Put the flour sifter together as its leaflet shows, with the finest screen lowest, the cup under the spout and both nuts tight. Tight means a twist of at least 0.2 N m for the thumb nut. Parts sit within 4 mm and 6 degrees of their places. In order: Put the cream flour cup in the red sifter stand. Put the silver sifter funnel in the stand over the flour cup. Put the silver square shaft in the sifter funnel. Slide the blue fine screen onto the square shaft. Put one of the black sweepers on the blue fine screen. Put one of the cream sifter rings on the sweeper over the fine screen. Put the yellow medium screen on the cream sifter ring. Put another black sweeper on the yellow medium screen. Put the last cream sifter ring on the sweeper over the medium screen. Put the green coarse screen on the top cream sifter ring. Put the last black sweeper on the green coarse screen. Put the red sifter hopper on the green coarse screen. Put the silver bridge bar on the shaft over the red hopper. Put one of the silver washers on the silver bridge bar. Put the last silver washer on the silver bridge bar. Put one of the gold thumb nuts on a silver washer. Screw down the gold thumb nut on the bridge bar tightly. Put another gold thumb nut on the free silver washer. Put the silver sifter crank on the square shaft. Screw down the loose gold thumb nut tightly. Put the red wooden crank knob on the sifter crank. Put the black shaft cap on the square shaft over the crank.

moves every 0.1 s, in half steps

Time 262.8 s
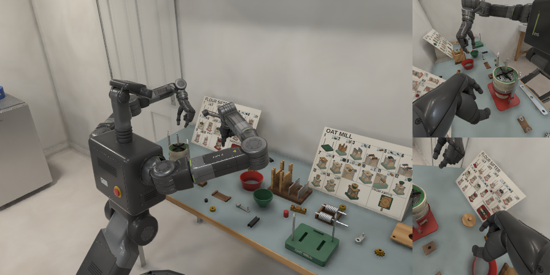C527 R512695607490599497522505597023t515520624i515573625m507544574r490540566l479539560e535655511 L455694664468588465427500568023t515480625i515427626m507456574r490460566l479461560e392660658

R558532467502510490500
R558530469502510490500
R556530468501510492500
R556530468501510492500
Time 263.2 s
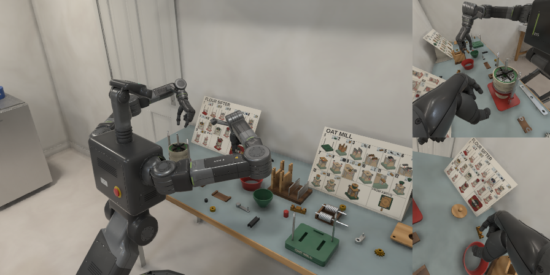C527 R525702601496600499530502596023t515520624i515573625m507544574r490540566l479539560e536659502 L455694664468588465426500568023t515480625i515427626m507456574r490460566l479461560e392660658

R558532469502508490500
R553536472502508490500
R542548476
R531560481e501520480
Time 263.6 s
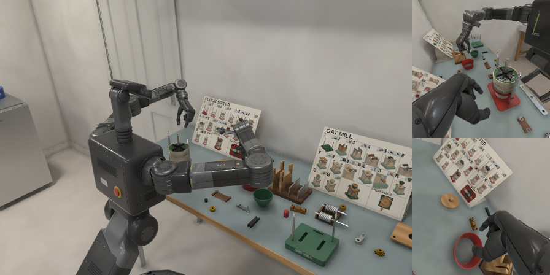C527 R535712596500600500534500594023t515520624i515573625m507544574r490540566l479539560e536663495 L455694664468588465426500568023t515480625i515427626m507456574r490460566l479461560e392660658

R525564486
R522562487
R518548491
R512542490
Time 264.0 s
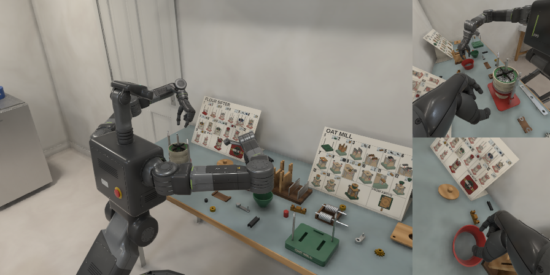C527 R540724594500600500534500594023t515520624i515573625m507544574r490540566l479539560e537668492 L456694664468588465426500568023t515480625i515427626m507456574r490460566l479461560e392661658

R507528493
R505516495
hold
hold
